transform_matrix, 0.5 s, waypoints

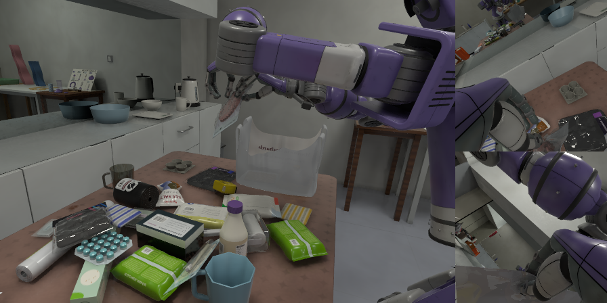R 449 323 368, 56 64 -53, 11 58 81, 1, tips 16 35 126, 22 51 126, 4 50 126, -13 49 123. L 545 335 360, 2 -11 -99, -69 -72 7, 15, tips 15 -32 124, 21 -62 125, 4 -61 125, -12 -62 122. Base. Camera -292 747 465, 84 -44 -31, -45 -89 4
right matrix: -0.823 0.110 0.557 0.449 0.508 0.580 0.637 0.323 -0.253 0.807 -0.533 0.368; gripper: 0.001; thumb: 0.016 0.035 0.126; index: 0.022 0.051 0.126; middle: 0.004 0.050 0.126; ring: -0.013 0.049 0.123
left matrix: 0.724 -0.690 0.016 0.545 -0.685 -0.720 -0.112 0.335 0.089 0.071 -0.994 0.360; gripper: 0.015; thumb: 0.015 -0.032 0.124; index: 0.021 -0.062 0.125; middle: 0.004 -0.061 0.125; ring: -0.012 -0.062 0.122
base: 0.000 0.000 0.000

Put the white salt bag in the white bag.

right matrix: -0.824 0.111 0.556 0.449 0.509 0.579 0.637 0.323 -0.251 0.807 -0.534 0.368; gripper: 0.000; thumb: 0.017 0.058 0.117; index: 0.020 0.040 0.121; middle: 0.005 0.042 0.122; ring: -0.013 0.047 0.122
left matrix: 0.724 -0.690 0.014 0.549 -0.685 -0.720 -0.113 0.338 0.088 0.072 -0.993 0.374; index: 0.021 -0.061 0.126; ring: -0.013 -0.062 0.122
